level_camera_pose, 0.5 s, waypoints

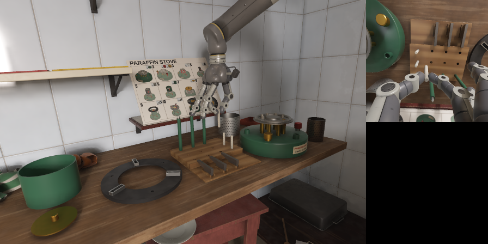R 131 163 789, 0 100 0, -88 0 -48, 5, tips 0 -16 175, 30 95 176, 0 12 178, -30 103 173. Base. Camera 355, -2 25 97, 100 6 0
R533541447500600500412500452005t500500500i500500500m500500500r500500500 B500500500

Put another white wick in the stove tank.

R556531447500600500412500452000t500508497m500486494r500506496
